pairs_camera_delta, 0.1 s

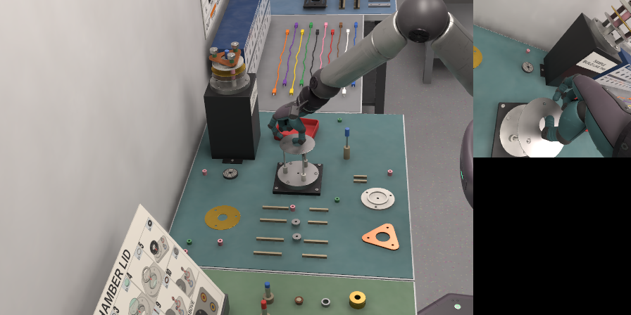R 139 -44 1809, 9 80 59, -78 -31 54, 18, tips 16 23 107, 17 68 108, 6 45 62, -10 43 56, -22 42 51. Base. Camera 1180, -8 -80 -60

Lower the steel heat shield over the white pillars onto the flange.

position x=-1 y=+0 z=+1 rotation rx=+0.0 ry=+0.0 rz=+0.0 grip=-15 thumb thumb_x=+1 thumb_y=+4 thumb_z=-2 index index_x=+1 index_y=-5 index_z=-2 middle middle_x=+0 middle_y=+0 middle_z=+0 ring ring_x=+0 ring_y=+0 ring_z=+0 little little_x=+0 little_y=+0 little_z=+0 | base forward=+0 left=+0 turn_left=+0.0
